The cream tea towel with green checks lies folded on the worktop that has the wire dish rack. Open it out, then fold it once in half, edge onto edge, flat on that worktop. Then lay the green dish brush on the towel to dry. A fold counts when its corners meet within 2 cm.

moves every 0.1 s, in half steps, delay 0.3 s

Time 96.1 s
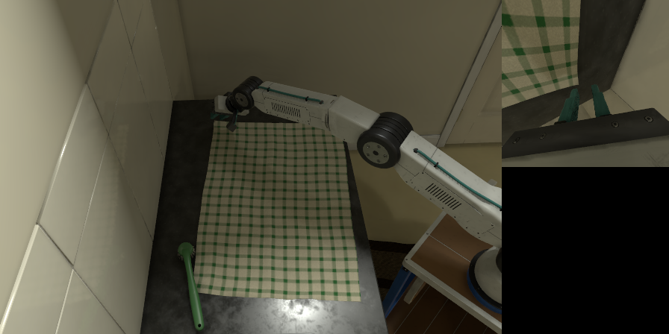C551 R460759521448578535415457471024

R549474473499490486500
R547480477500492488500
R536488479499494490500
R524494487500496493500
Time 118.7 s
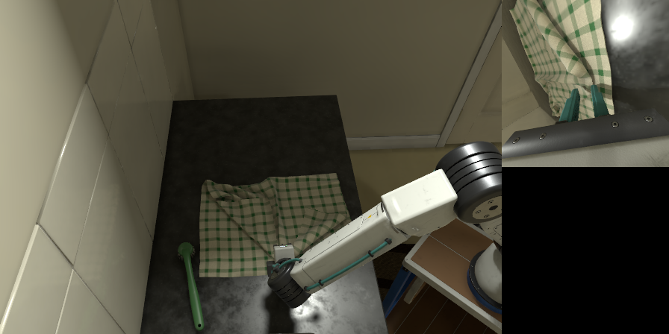C551 R511769390495574567507567426022

hold
R499496495
R498490487496502500500
R499482478493502500500
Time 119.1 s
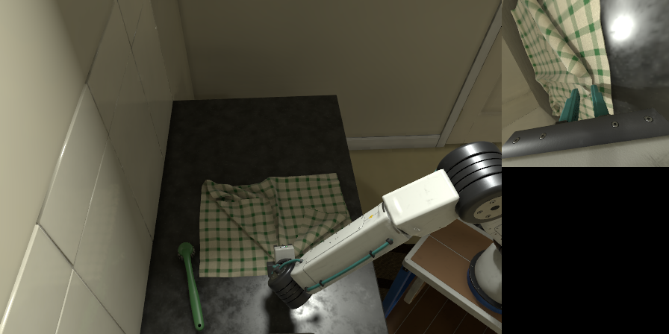C551 R511769390495574567507567426022

R499474474488500500500
R498470476484500500500
R499468483481500500500
R499468490479502499500
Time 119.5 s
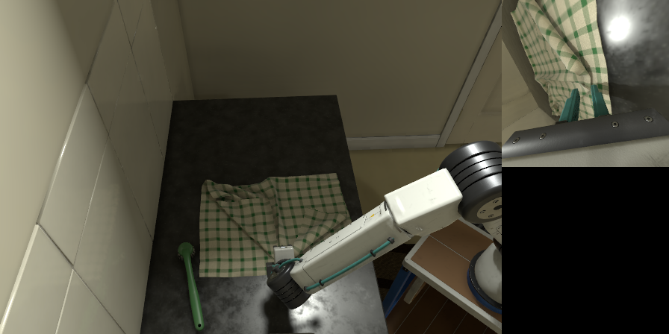C551 R510765386495578563507563422022

R500466496478502498500
R501468503476502497500
R500468507475502499500
R498472511479502499500
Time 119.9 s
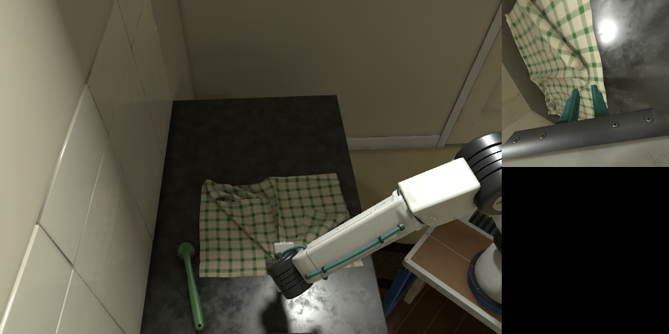C551 R510759383496585552506552415022

R497476512482502499500
R499484513487502499500
R501488510491500499500
R501496505496500500500
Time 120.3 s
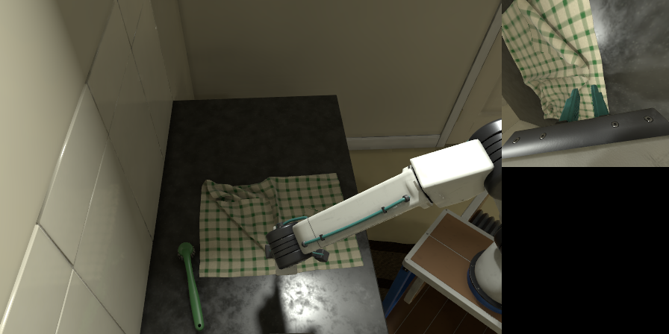C551 R510752385497593537505537407022

hold
R500500500
hold
R500500500500500500522
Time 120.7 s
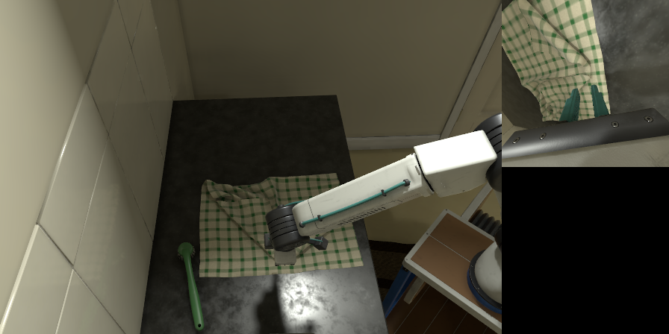C551 R510750387498595531505531405022

R500500507498502499500
R500500516497506501500
R496502530495510501500
R493502543493514500500
R489504554490518501500
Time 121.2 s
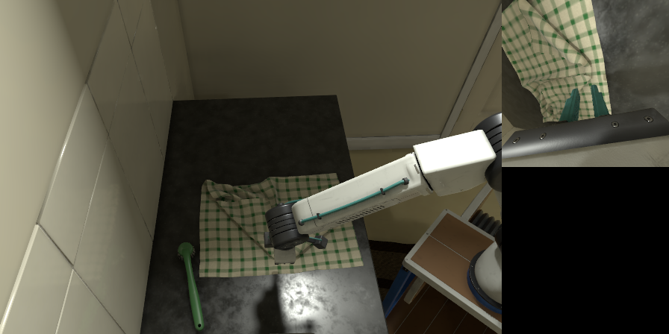C551 R510750389498595530503530405040

R488504560490522501500
R488504563490524501500
R491506562489524503500
R490508564489524503500
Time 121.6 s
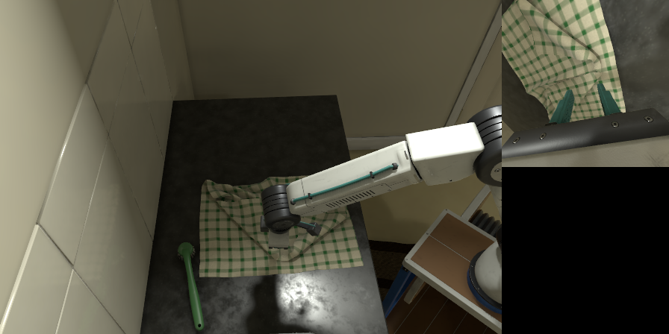C551 R507751402502597522487522403044

R488508563489524503500
R486510562489522503500
R488510560490522501500
R487516557490524501500
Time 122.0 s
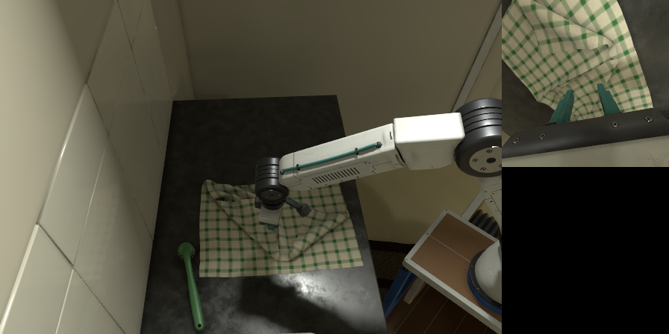C551 R505753414503599514471515405044

R486520555491524504500
R489528554492524505500
R492532553495524504500
R493534547495520504500
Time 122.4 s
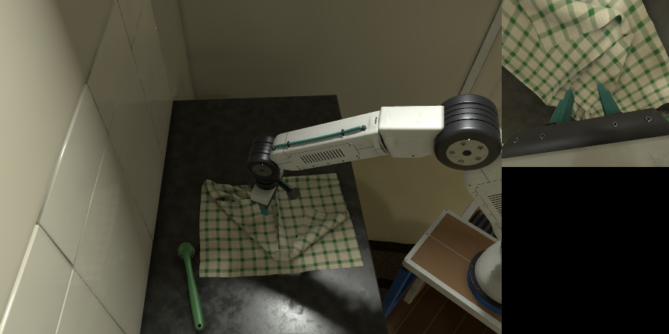C551 R502756427504600506455507411044

R493532540495516504500
R496524530496514502500
R497516521499510502500
R497506512
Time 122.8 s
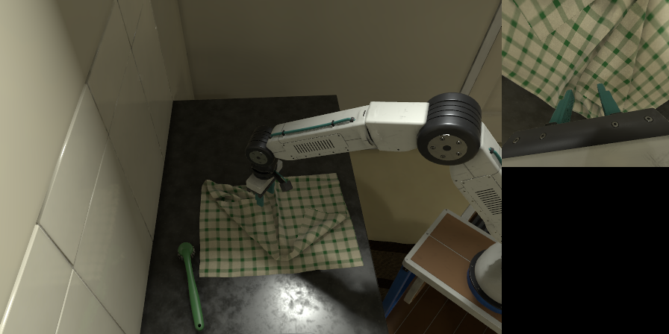C551 R500763437501600501441501419044

hold
R500500500500500500500
hold
R500500500500500500486
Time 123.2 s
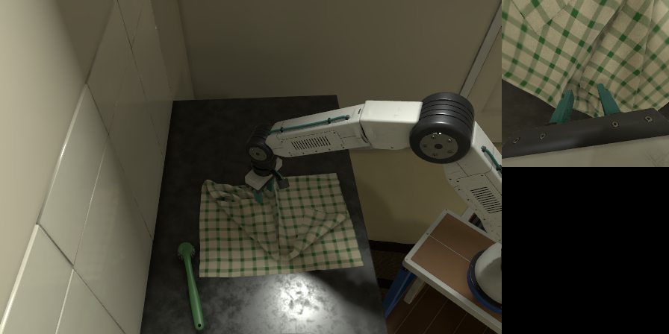C551 R500766440501600500437501422044

R501502498500498500500
R501504498500496500500
R500508500499494502500
R502510501499490502500
R502516501500488500500
R500520500500488500500
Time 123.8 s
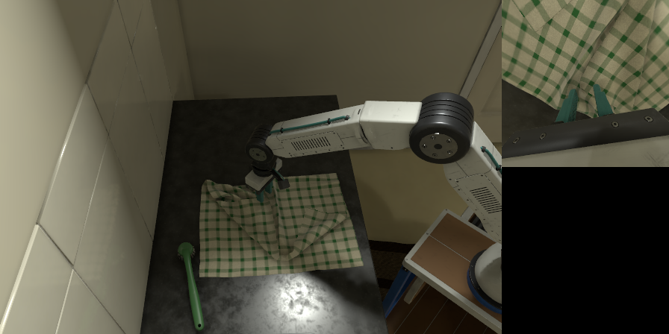C551 R500767440500600500440500420030

R501518498500490500500
R501514498500492500500
R501512498
R500508500500498500500
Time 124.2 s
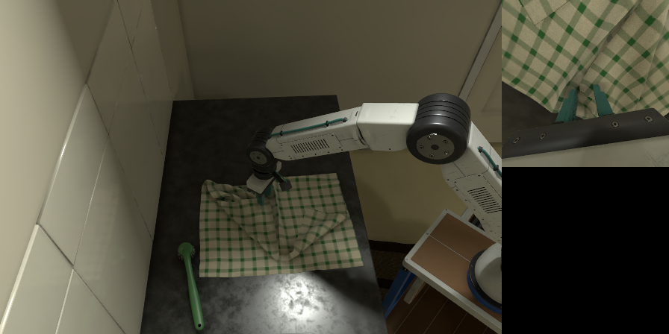C551 R500771440500600500447500415030

hold
hold
hold
R502502501
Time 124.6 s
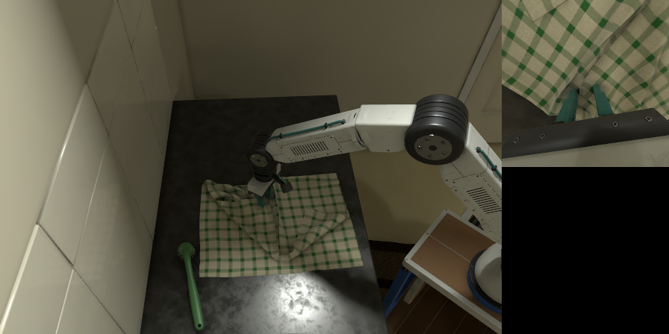C551 R500772440500600500449500414030

R502504501
hold
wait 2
R500500500500500500490
R500500500500500500490
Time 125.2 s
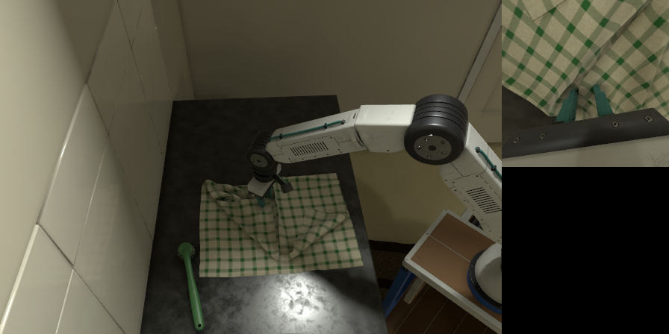C551 R500773440500600500449500414030

R500500500500500500490
R500500500500500500490
hold
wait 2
R500500500500500500497
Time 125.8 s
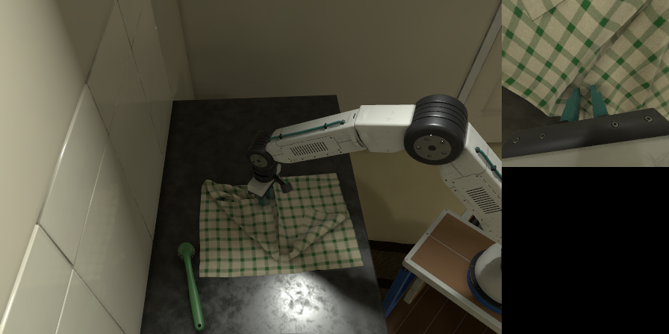C551 R500773440500600500449500414020

hold
hold
hold
hold
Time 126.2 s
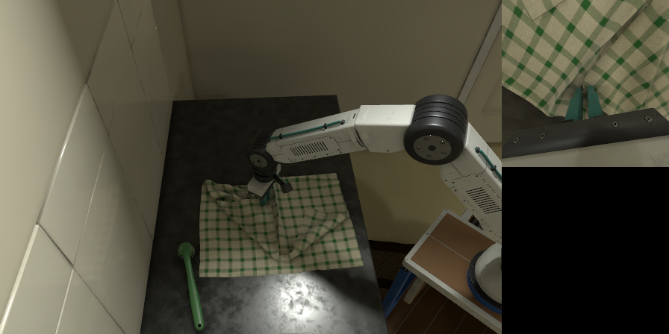C551 R500773440500600500449500414010

hold
R501498498500500500505
hold
R500500500
hold
R500500500500500500496
hold
R500500500500500500495
hold
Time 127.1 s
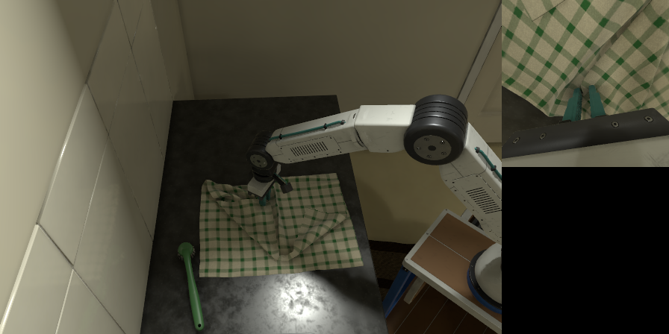C551 R500773440500600500449500414015

hold
R500498500500500500495
R500500500500500500495
hold
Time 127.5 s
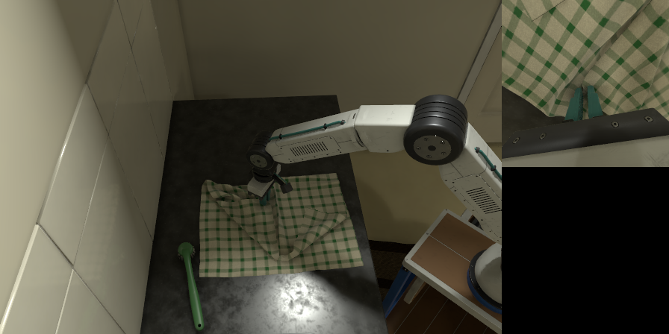C551 R500773440500600500449500414002

hold
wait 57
R501492498
R499484497
R498474496
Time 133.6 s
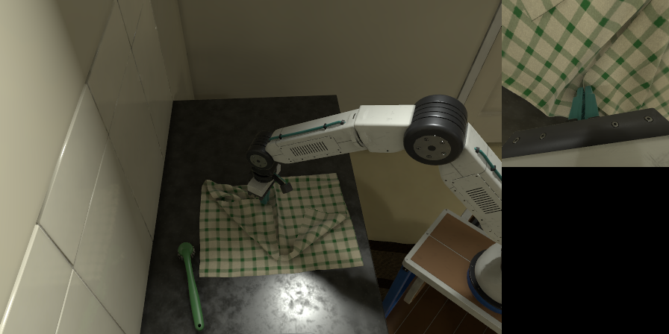C551 R500773440500600500449500414002

R494466494500498500500
R490456489
R485452486
R480452483503498499500
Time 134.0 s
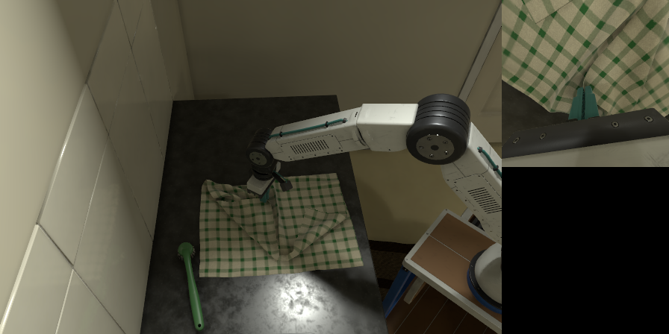C551 R500768439500600500449500414002

R475456483504498498500
R476458478505498496500
R476462474505496496500
R471462471505496499500
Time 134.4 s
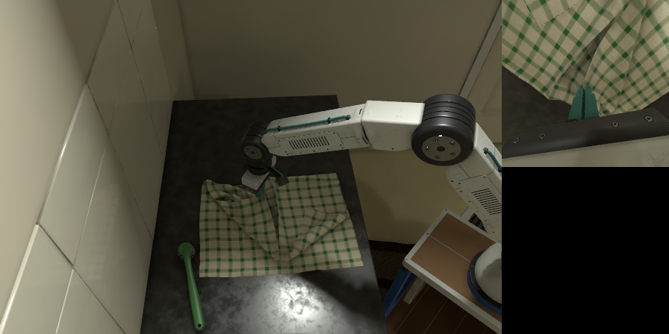C551 R495757436501600501450502413002

R466464468505496499500
R465468465504496498500
R464474462505496496500
R464482462507496497500
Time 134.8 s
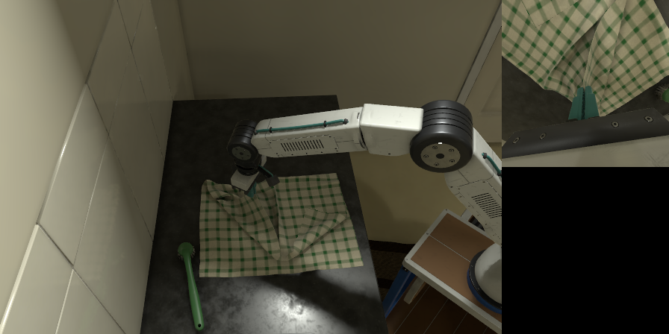C551 R489749429503600506453506412002

R464492462505494499500
R466498463505494499500
R467504462507494497500
R469508458507496497500
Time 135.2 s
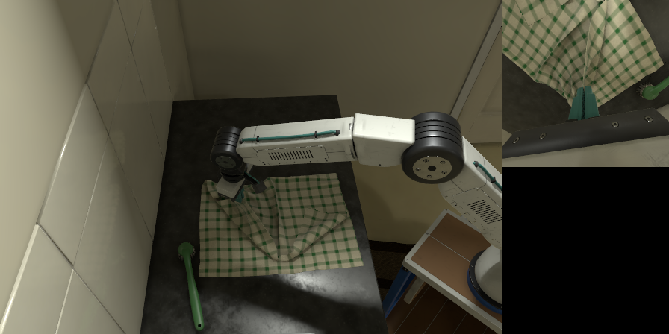C551 R481745421505599510456511411002

R470508457505496499500
R470508457505494499500
R469510458507494497500
R472514460504494498500
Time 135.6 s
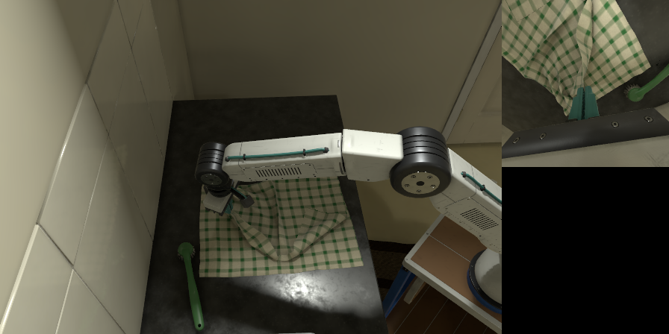C551 R474746412506599515460516410002

R475522464503494499500
R475526464505494499500
R473530463505494499500
R478534463503494499500
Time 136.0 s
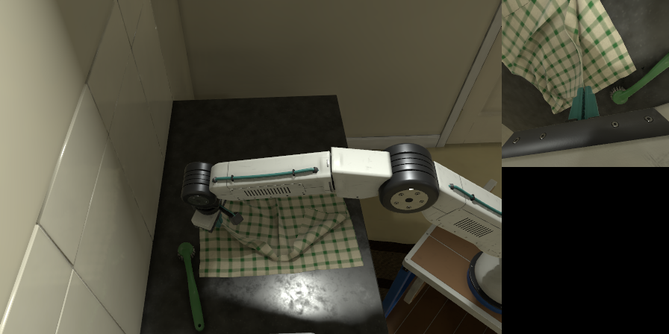C551 R467749403507598518464520409002

R479536464503494499500
R482536464503494499500
R485536463503496499500
R487532471503496499500
